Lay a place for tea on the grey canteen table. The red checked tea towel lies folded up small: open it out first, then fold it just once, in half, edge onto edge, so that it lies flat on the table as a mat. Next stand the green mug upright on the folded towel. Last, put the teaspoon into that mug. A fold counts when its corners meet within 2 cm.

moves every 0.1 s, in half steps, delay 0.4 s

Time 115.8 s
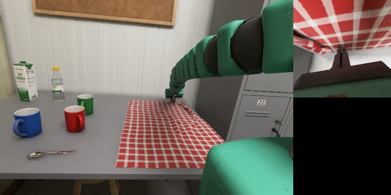C518 R549587507507578563401512497004e545515409

R501496497
hold
hold
R500498500
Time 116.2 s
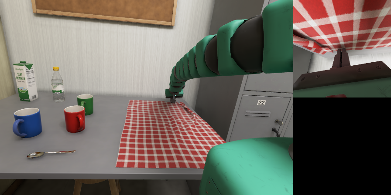C518 R549587507507578563401512497004e545514409

R500502500e503500505
R499506498e503494505
R499506498e504498507
R499496498e500502500
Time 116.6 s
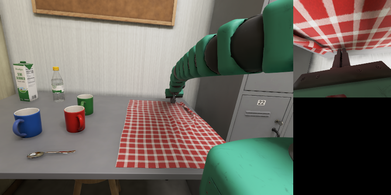C518 R549587507507578563401512497004e545514409

Re500504500
hold
hold
R498496501
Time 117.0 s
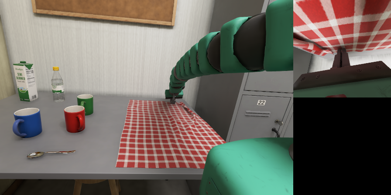C518 R549588506507578563401512497004e545514410

hold
hold
R505494501e509490507
R520492502e521478513
R536492502e529480511
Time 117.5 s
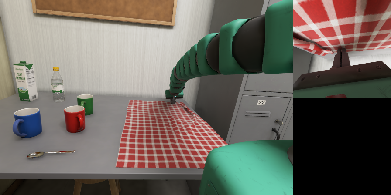C518 R550588506507578563401512497003e545514409

R544498500e534488510
R545494501
R548494502499500498500
R548492502
R550500503
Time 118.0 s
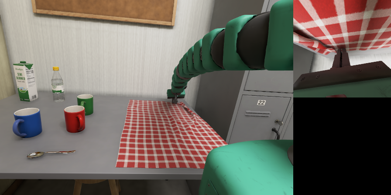C518 R554588507507577563401512497004e549511411

R550498503
R548498502499502498500
R546496503
R546496503
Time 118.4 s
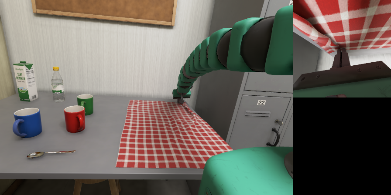C518 R563588508508578562401513497004e556509412

R544488500
R534476499
R521458497
R508444493
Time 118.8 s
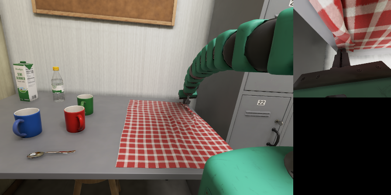C518 R574588509509578562401513498004e564509414

R501452495
R501474497
R499498498499500498500
hold
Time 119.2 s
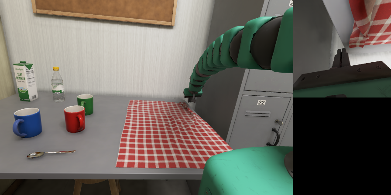C518 R581584509509578562401513498004e569504414

hold
hold
hold
R477496481499500503500
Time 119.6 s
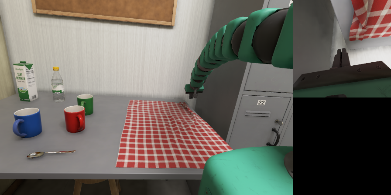C518 R582577508510578562401514498004e569499413

R454494465498498504500
R433492449498498504500
R423498441496498505500
R419508441
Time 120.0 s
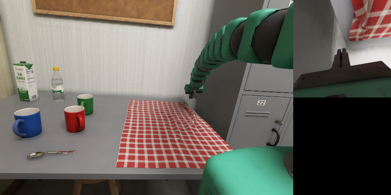C518 R581578508510578562401514498004e569499413

R430518448
R449524465
R471528478
R489530490
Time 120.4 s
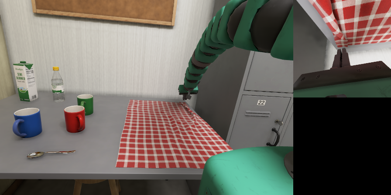C518 R566578497506579561401510496004e562490408

R501526497
R517518506
R526508513
R538502517
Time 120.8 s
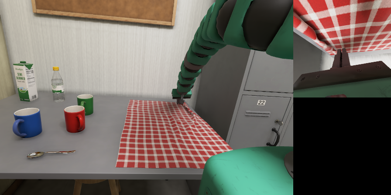C518 R557584490506579561401511496004e553492403

R543500519499500498500
R546498519501502497500
R544496520
R547494521502500499500
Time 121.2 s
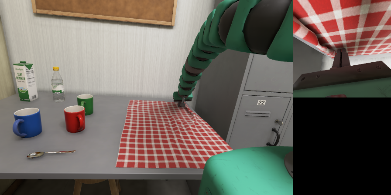C518 R561588492507580560401511497004e555496406

R545494522502500499500
R544494523
R543494521502500499500
R537482515501500497500
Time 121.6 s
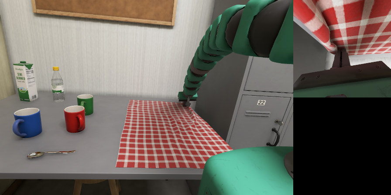C518 R571588497508580560401512497003e561497409

R528466512
R516446507
R505436501
R499452498
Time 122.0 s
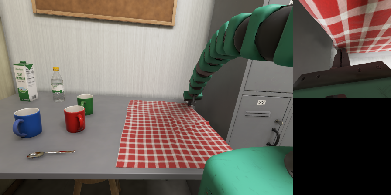C518 R580588502509579560401513497004e569500412

hold
R500500500
hold
R496496500503500501511
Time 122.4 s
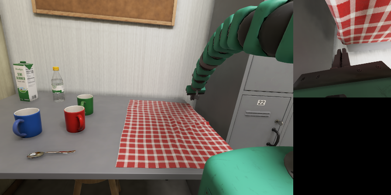C518 R583577503509579561401514498004e572493412

R474492499505498504500
R450488502504498507527
R429486502504496511500
R413486502507494512517
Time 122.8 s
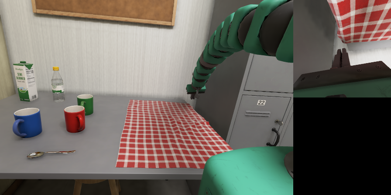C518 R583577503509579561401514498004e572492412

R407488504508494514500
R398490509508496514500
R406502509506498510500
R401510509
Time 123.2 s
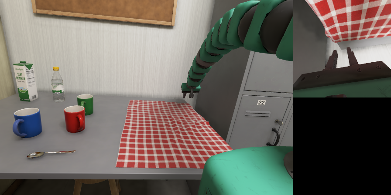C518 R571575504503577564400508496044e568490412

R409518511
R413524509
R427526510
R437526507
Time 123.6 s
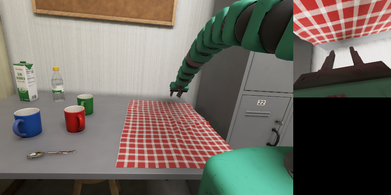C518 R550575505496574567400500494048e558490411

R461528504
R482528501
R497522499
R499518498
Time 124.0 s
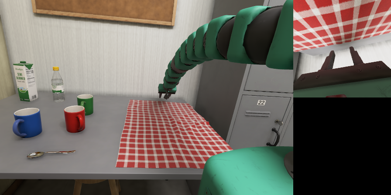C518 R533581508496574567400500493048e543501411

R502508499
R500504500
R502500499
hold
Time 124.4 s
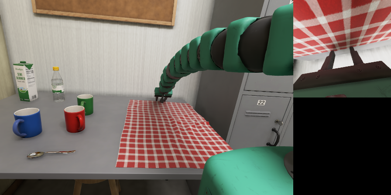C518 R529587508496574567400500494048e539510410

hold
hold
hold
R500498500
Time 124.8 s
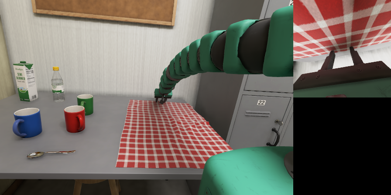C518 R529588508496574567400500493048e539512410

R500502500
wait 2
R500502500
R501502502500500500493
hold
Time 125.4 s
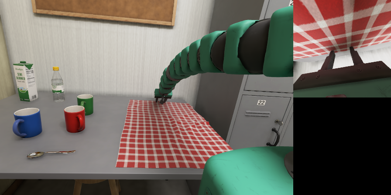C518 R529589508496574567400500493048e539513410

R500502500
hold
R502502499497500499493
R501502497
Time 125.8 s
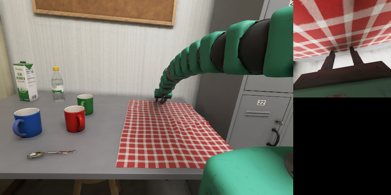C518 R529589509495573568400500493042e539513410

R501502497500500500494
hold
R502502499500500500493
hold
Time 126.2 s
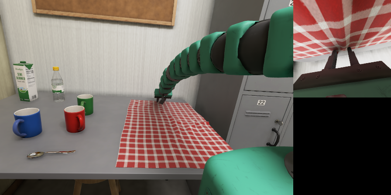C518 R529589509496574567400500493034e539513410

R501502497497500499493
R502502499
R500502500500500500495
R502502499
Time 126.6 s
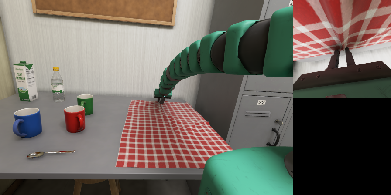C518 R529589509495573568400500493021e539513410

R501502497500500500495
R502502499
hold
hold
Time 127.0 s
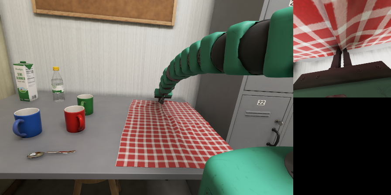C518 R529589509495574567400500493009e539513410

R501502497
R502502499
hold
hold
R501502497
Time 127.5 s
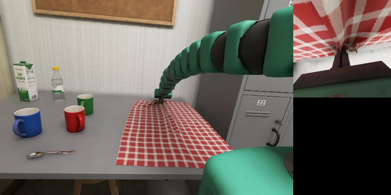C518 R529589509495574568400500493003e539513410

R501496497
R501488495
R501478495
R500470493
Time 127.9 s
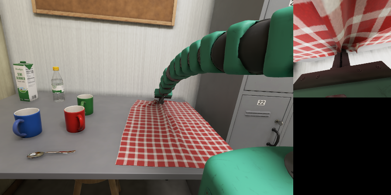C518 R529589509495574568400500493003e539513410

R499466491
R499464491
R499476494
hold
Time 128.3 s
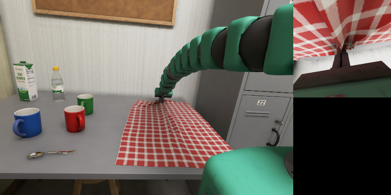C518 R529586508495574567400500493003e539510410

hold
hold
hold
R503472485497500499500
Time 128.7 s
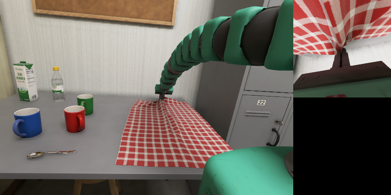C518 R529581506495574567400500493003e539503409

R502448468495500499500
R502424452493500500500
R502420441488500500500
R502418429484500500500
R502424420481500499500e510408454
